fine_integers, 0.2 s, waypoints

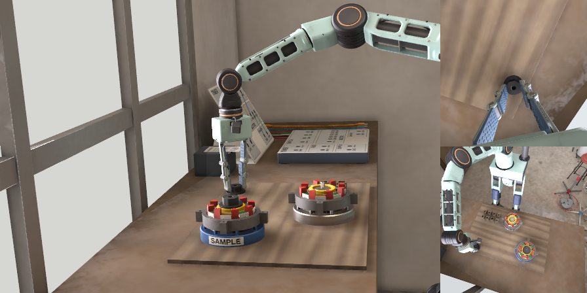R 686 -16 40, 0 0 -100, 79 61 0, 32. Base. Camera 272 1652 495, 26 -95 -20, -97 -25 -6
68550,-1646,3973,-13873,-28150,23,3221,0,0,0

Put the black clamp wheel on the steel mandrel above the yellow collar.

67924,-1163,5473,-13442,-28358,24,2089,-5,-4,0
